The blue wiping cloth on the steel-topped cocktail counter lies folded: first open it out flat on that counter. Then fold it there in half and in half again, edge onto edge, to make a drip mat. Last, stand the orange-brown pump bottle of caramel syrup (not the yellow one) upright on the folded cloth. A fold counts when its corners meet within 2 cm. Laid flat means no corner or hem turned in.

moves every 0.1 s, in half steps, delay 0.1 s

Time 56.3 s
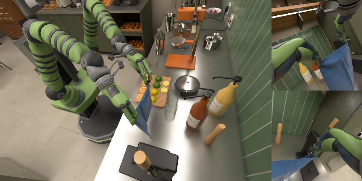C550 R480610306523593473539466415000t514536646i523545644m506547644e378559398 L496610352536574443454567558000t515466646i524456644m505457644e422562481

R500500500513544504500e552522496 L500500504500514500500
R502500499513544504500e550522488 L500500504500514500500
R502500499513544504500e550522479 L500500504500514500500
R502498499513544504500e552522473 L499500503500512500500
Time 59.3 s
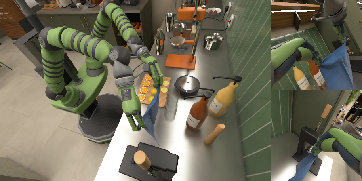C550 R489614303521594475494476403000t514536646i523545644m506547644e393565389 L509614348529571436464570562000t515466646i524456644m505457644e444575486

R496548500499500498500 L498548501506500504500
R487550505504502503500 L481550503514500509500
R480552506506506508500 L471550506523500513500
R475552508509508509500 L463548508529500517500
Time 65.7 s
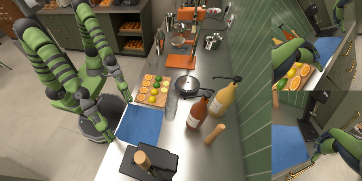C550 R443661314516598490552483416035t514516646i523566644m506566644e366555396 L462663367512596473446529579035t515484647i523434644m506434644e407559470

R494492505494454496500e470490468 L495494503493492495500
R496494505495454496500e468490456 L496494502494492496500
R495498503495452494500 L496496500496494497500
R496502500496452493500e468494433 L499500503499494498500
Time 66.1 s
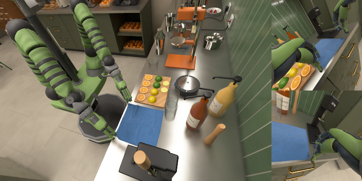C550 R443660314521597491573479435035t514516646i523566644m506566644e361553390 L461662367516594470443533575035t515484647i523434644m506434644e405558470

R496504500496452493500e452494408 L498500501499494498500
R496504500498452492500
R496506500498452492500 L496500502500494500500
R497506499498452492500 L499502503500494500500
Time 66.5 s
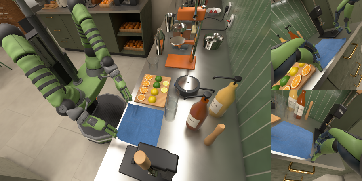C550 R443660314526596495586475455035t514516646i523566644m506566644e355552379 L461662367517594470441534573035t515484647i523434644m506434644e403558468

R497506499496452493500 L499502503500494500500
R497504499496452493500 L499500503
R497504499497452495500 L497500504500496500500
R498504501499454494500 L497500504500494500500
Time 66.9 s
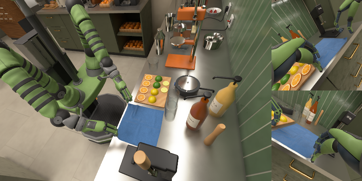C550 R443662314530595501594470482035t514516646i523566644m506566644e346555361 L461663367518594471439534571035t515484647i523434644m506434644e401558467

R497502499498456492500 L499500503500494500500
R497502499498462492500 L499500503
R498502501497472495500 L499500503500496500500
R499502503499482498500
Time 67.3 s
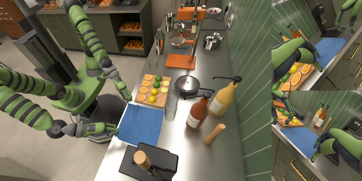C550 R443663314533594509594466507035t514516646i523566644m506566644e332564340 L461663367519594471437534570035t515484647i523434644m506434644e398558465

hold
L499498503
hold
hold
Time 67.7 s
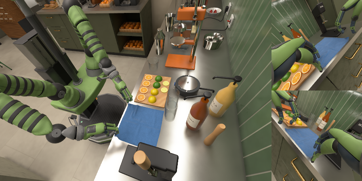C550 R443663314533594511593466514035t514516646i523566644m506566644e331566335 L461663368519594472436534569035t515484647i523434644m506434644e397559465

hold
hold
hold
R500498504
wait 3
R498504501t501499500 L497506504
R496512502 L497514504
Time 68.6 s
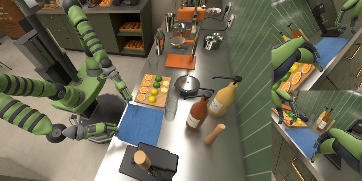C550 R443663314533594511593466515035t515516647i523566644m506566644e331567335 L461663368519594472436534569035t515484647i523434644m506434644e397559464

R496524500t500499500 L497526504
R495532498 L497532504
R496536497 L496536506
R497534499 L496536506
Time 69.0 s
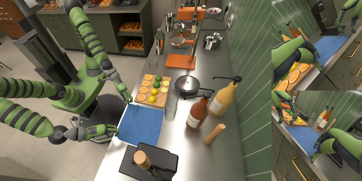C550 R442668314533594511593466514036t515515646i523566644m506566644e329569331 L461668368519594472436534569035t515484647i523434644m506434644e399559463

R497530499 L496530506
R498524501 L497524504
R498520501 L499520503
R499518503 L499520503
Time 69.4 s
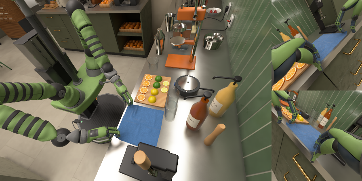C550 R442674313533594511593466515036t515515646i523566644m506566644e327575324 L461674368519594472436534569035t515484647i523434644m506434644e403561460

R499514503 L499516503
R499512503t500503500i500498500m500498500 L499512503t500497500i500502500m500502500
R497504504m500499500 L496504502m500501500
R496500506t500502500m500498500 Lt501493501i499504499m500502500
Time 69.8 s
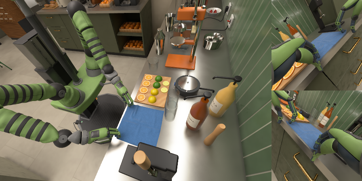C550 R442676313533594511593465514034t515517647i523565644m506566644e327577322 L461676368519594472436534569033t515483647i523435644m506434643e404562459

R495498507t500501500m500499500 L494500501t500497500i500503500m500504500
R495498507t500505500i500497499m500498499 L494498501t500498500i500501500m500501500
R493496508t500502500i500498500m500498500 L491498500t500494500i500503499m500502499
Rt500505500i500496500m500496500 Lt500497499i500504500m500504500
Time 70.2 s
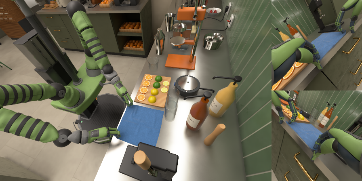C550 R442676314533594511593465514028t515520647i523563643m506565643e326577322 L460676368520594471436534569027t515479647i523438643m506436643e403562459

R495496507t500505500i500497501m500496501 L494496501t500496500
R495496507t500505500i500496500m500494500 L494496501t500496500i500503501m500506501
R495496507t500505500i500495500 Lt500496500i500504501
R495496507t500505500i500495500m500495500 L494498501t500496499i500505500m500505500
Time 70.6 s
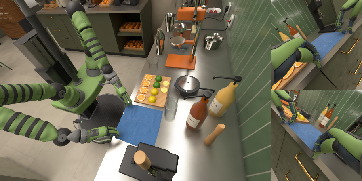C550 R441675315533594511593465514019t515525647i523558644m506560644e326577323 L459675368519594471436534569017t515473647i523443644m506441644e402562459

R495496507i500495500m500495500 L494498501t500497499i500506500m500505500
R495496507t500504499i500495500m500495500 L491498500t500496500i500506500m500505500
R495496507t500504499i500495500m500495500 L491498500t500495500i500506500m500505500
R496496506t500504499i500495500m500495500 L491498500t500495500i500506500m500505500
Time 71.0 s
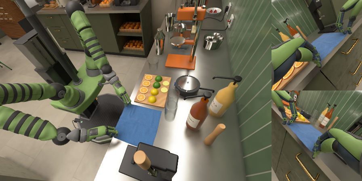C550 R440675316533594511593465514006t515532646i523551644m506554644e325576324 L458675368519594471436534569004t515467646i523450644m506447644e401562459

R496496506t500505499i500495500m500495500 Li500507499m500505500
Rt500505499i500495500m500495500 Lt500497499i500507499m500505500
R499494503t500505499i500494499m500495500 L499496503i499507499m500505500
R503490501t500501500i499492499m500495500 L501492502t500496499m500500499
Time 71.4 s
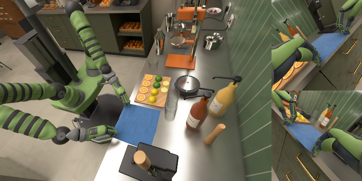C550 R440674316533594511593465514000t515536646i524549645m506550644e325575324 L457674367520594471436534569000t515466646i524454645m506450644e401561459

R504480500t500502500i499496498m500499499 L504480500t500496500i498505498m500502499
R509470500t500509499i497493496m500498498 L508470498t501490499i497508496m500503498
R511462499t501516498i497491495m500497497 L511462499t501485498i496511494m500505498
R511460499t502518498i497489495m500495498 L511462499t502484498i496512494m500505498
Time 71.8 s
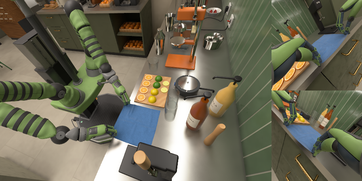C550 R441670316533594511593466515000t514536645i524547645m506549644e327572328 L459671367519594472436534569000t514465646i524455645m506452643e400560461

R509468500t502517498 L509468500
R504476500 L506476499t502484498
R503486501 L503486501
Ri496489495
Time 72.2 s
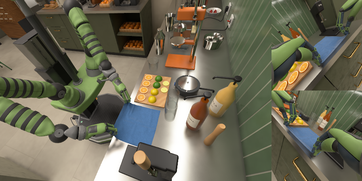C550 R443666315533594511593466514000t514537645i524546645m506548644e329569331 L460667366519594472436534569000t514464645i524456645m506453643e398560462

hold
hold
R504492500498502501500 L504492500
R514484497 L514486497499498498500
R529470492499504503500 L529472492499496498500
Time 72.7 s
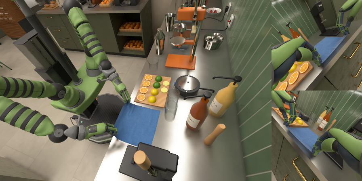C550 R443665315533594510593466514000t514537645i524547645m506548644e330568332 L461666366519594472436534569000t514464645i524456645m506453643e398559462

R543460487499506503500 L543460487499494498500
R554456483499510503500 L554454483500492500500
R562456481499510503500 L561456480500490500500
R569464480499512503500 L567464477499488498500
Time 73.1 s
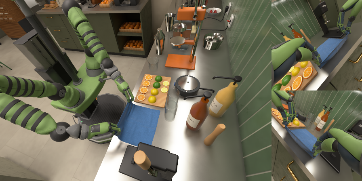C550 R449660313532594509594467511000t514537645i524547645m506548644e333568333 L467660364521594472434534567000t514464645i524456645m506453643e397560461

R572472479499512503500 L572474474499488498500
R574484478499512503500 L575484475499488498500
R574494478499512503500 L575494475499488498500
R572508479499512503500 L571510477497488499500
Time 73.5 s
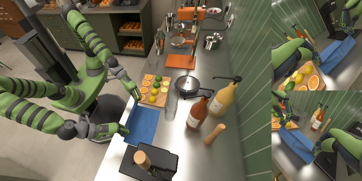C550 R463655308530595507595470504000t514537645i524547645m506548644e343570328 L481656359523594474429535562000t514464645i524456645m506453643e397565451

R570520480499512503500 L570522478497488499500
R569530480499510503500 L568532479499490498500
R564532480497510504500 L565534478499490498500
R554534483497510504500 L556534482499490498500
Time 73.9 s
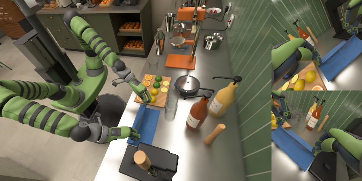C550 R474658304529596506596471498000t514537645i524547645m506548644e351573325 L492659355525594474426535557000t514464645i524456645m506453643e401570444

R545532488499508503500 L545532486
R536530491499506503500 L534532492499494498500
R529530492498504501500 L527530491
R524528494498504501500 L525530492499496498500
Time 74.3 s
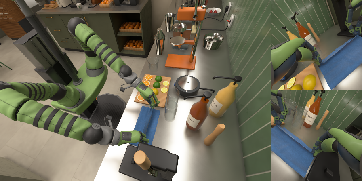C550 R482665301527596504596473494000t514537645i524547645m506548644e360577323 L501665352526593476423536553000t514464645i524456645m506453643e405576437

R520526494500504500500 L524526494499496498500
R517520498500504500500 L516522496500496500500
R512514496t502516498 L511514499
Rt502509499i498494496m500499498 L504506500t502491500i498506496m500501499
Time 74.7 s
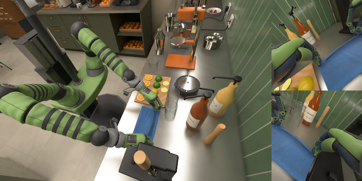C550 R487670300526596503596474492000t514537645i524547645m506548644e365580321 L505670350527593476422536552000t514464645i524456645m506453643e408580433

Rt501496501i499504498m500505499 Lt501503501i499495498m500494500
R499498503t501488501i499511499m500509500 Lt501511501i500487499m500490500
Rt501485501i499511499m500509500 L499498503t501514500i499487499m500490500
Ri500508501 Lt500511500
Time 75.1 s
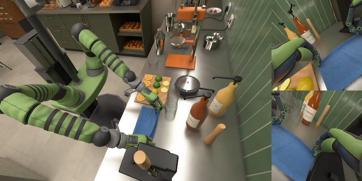C550 R487671299526596503596474491004t515533646i523551643m506553643e366581321 L505671350527593476422536551004t515467646i523450643m506447643e408581432

Rt500496500m500502500 Lt500504500i500497500m500498500
Ri500500501
R499496503i500499500 L499494503
R497486504 L497484504
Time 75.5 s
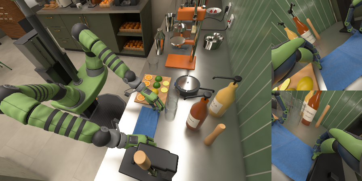C550 R487671299526596503596474491020t515524647i523559644m506559643e366581320 L506671350527593476422536551020t515476647i523441643m506441643e409581432

R496472505t500497500i500502499m500503500 L496470505t500504500i500497500m500497500
R494452510501502502500t500491500i500508500m500508500 L486452512498502501500t500508500i500493500m500493500
R492444520500506504500t500486499i500514500m500513500 L478440523498506501500
R493450530499514507500t500483499i500517500m500516500 L464442539497510504500
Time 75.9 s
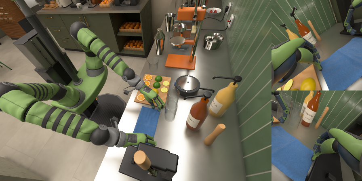C550 R487666300526597503596474491030t515518647i523564644m506564643e366579322 L504666350527593476422536552030t515481647i523437643m506437643e407580433

R493466544499520507500t500482498i500517500m500517500 L454452551496514505500
R494480546500522509500t500481497i500517500m500518500 L450466555496514505500
R493486544500522509500t500482498i500517500m500518500e520464569 L451472552496514505500
R494490541498520510500t500485500i500515500m500515500 L451476550497514504500
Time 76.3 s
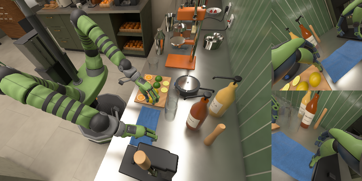C550 R486661307521598501596480479080t515494644i523589644m506589644e368569337 L496658359523593471426535557035t515484646i523434643m506434643e409567451

R495492539497520508500t501495501 L453478549497514504500
R497492542499520507500t500494499 L454480551496514505500
R497492542500520509500t500495498e526476572 L457480551496512505500
R497490542500520509500e526478572 L454478551496514506500
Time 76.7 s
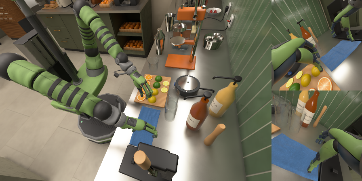C550 R485660313517599498594483469097t515485644i523598644m506598644e371565346 L489655366519593468429535562035t515484646i523434643m506434643e411563463

R496490545499522512500e528480580 L449476553496514506500
R494490550499524512500e529482591 L445474560496516506500
R495490547498522510500t500500498e525486584 L450476555496514505500
R496490536499518507500 L462480544497512504500
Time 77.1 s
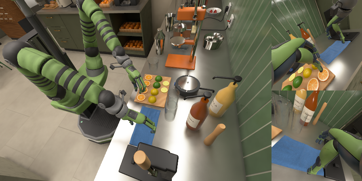C550 R484659321509600497589490456100t515483643i523598644m506598644e376561363 L479651377513593464434535567035t515484646i523434643m506434643e414558483

R498492519t500501500 L477488525
R497496508 L488494511
R499498503500502500500
hold
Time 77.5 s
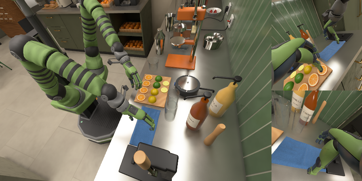C550 R484658324508600496587491452099t515484643i523598644m506598644e378560367 L476649380511593464436534569035t515484646i523434643m506434643e414558489

hold
R500504504500508500500
R503508505501516502500
R506514508501528502500
